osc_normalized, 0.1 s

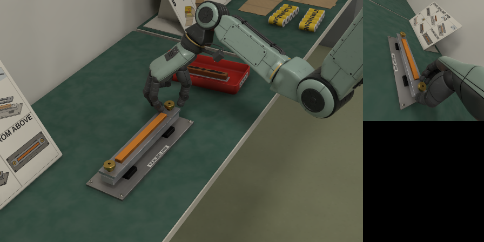R 619 143 924, 1 0 -100, 50 87 0, 38, tips 19 28 149, 30 85 150, 9 85 150, -13 48 79. Camera -263 870 1737, 60 -52 -61, -68 -74 -4

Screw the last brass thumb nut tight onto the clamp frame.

[-0.001, -0.002, -0.001, -0.001, 0.003, 0.124, 0.37, 0.000, 0.000, 0.000, 0.000, 0.000, 0.000, 0.000, -0.007, 0.000, 0.000, 0.000, 0.000]
